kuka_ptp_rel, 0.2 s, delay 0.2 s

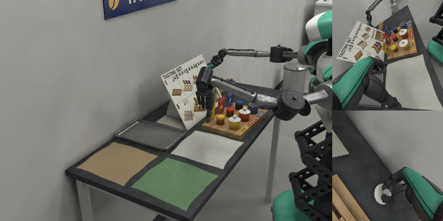R joints 77 54 -62 47 81 -51 -12, 667 -509 849, 1 -1 -100, 100 0 1, 10, tips 15 32 124, 24 56 126, 6 59 125, -10 40 61, -21 40 55. L joints 91 39 -48 48 98 -107 -76, 595 307 1022, 0 0 -100, 0 100 0, 96, tips 15 12 123, 21 -106 124, 4 -106 125, -13 -107 122, -28 -104 102. Torso joints 210. Base. Camera 523 1688 1676, 16 -89 -42, -99 -17 -3

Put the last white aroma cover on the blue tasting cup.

R: PTP_REL {A1 0.23, A2 0.02, A3 0.04, A4 0.02, A5 -0.08, A6 -0.26, A7 0.03}
R: GRIP(0.0)
R: SET_ring({ring_x 0.1, ring_y 0.9, ring_z -1.3})
R: SET_little({little_x -0.3, little_y 0.8, little_z -1.0})
